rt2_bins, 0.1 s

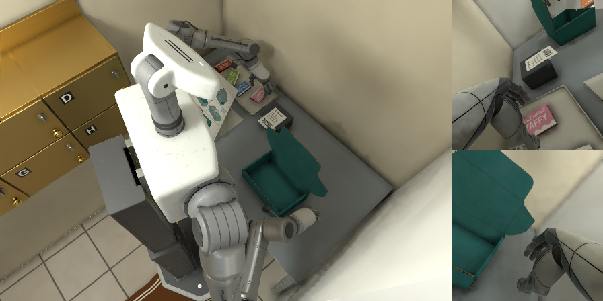R 385 -227 949, 14 1 -99, 99 8 14, 47, tips 13 19 134, 24 83 135, 6 83 135, -11 83 131. L 566 441 863, 1 0 -100, -45 89 0, 74, tips 11 -6 134, 24 -96 136, 6 -96 135, -11 -96 131. Base. Camera 13 -419 2146, 18 43 -89, 91 -42 -2

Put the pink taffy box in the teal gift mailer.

0 128 128 128 128 128 128 139 128 128 128 128 128 128 128 128 128 128 128 128 128 129 120 128 128 128 72 128 128 128 128 128 128 128 128 128 128 128 128 128 128 128
